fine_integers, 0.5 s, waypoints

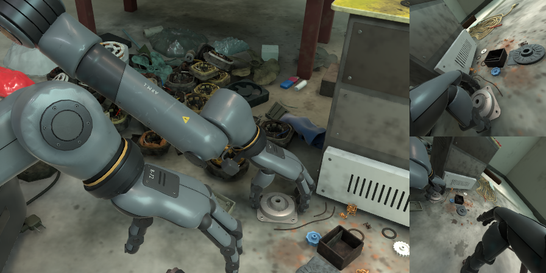R 524 -79 191, 0 0 -100, 100 0 0, 96, tips 17 -13 122, 29 106 124, 6 107 125, -18 107 121. L 695 163 17, 1 0 -100, -100 0 -1, 70, tips 17 -4 123, 28 -91 125, 6 -90 125, -16 -90 121. Camera 554 -417 600, 0 81 -59, 100 -1 -1
52386,-7933,19076,-22196,-22228,3,9600,1683,-1260,12197,2906,10595,12350,560,10687,12460,-1797,10677,12109,69544,16289,1669,-22154,22151,-124,6999,1683,-401,12322,2757,-9077,12505,560,-9022,12454,-1648,-9028,12090

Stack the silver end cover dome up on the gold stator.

52385,-7944,19075,-22198,-22229,3,9600,1683,-1259,12197,2905,10594,12350,560,10686,12460,-1797,10676,12109,69555,16301,1665,-22151,22149,-126,6274,1684,-278,12327,2721,-8289,12503,560,-8041,12454,-1598,-7976,12088
